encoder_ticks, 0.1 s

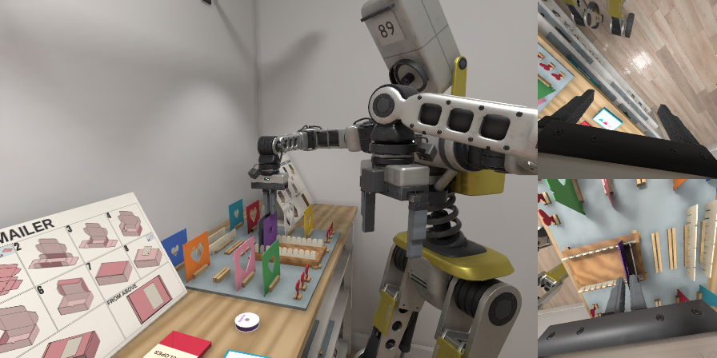R joints 78 73 -81 119 -94 89 -8, 368 -309 157, 0 0 -100, 81 -59 0, 10. L joints 89 66 -73 131 -79 103 -114, 320 240 252, 0 0 -100, 0 100 0, 110. Torso joints 455. Base. Camera 642 678 441, -26 -95 -17, -96 27 -2
2939,2883,1123,3407,975,3064,1957,10,3066,2804,1222,3538,1150,3217,748,110,455,0,0,2048

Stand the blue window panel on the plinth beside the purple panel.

2959,2886,1141,3411,999,3095,1958,10,3066,2804,1222,3538,1150,3217,748,110,455,0,0,2048
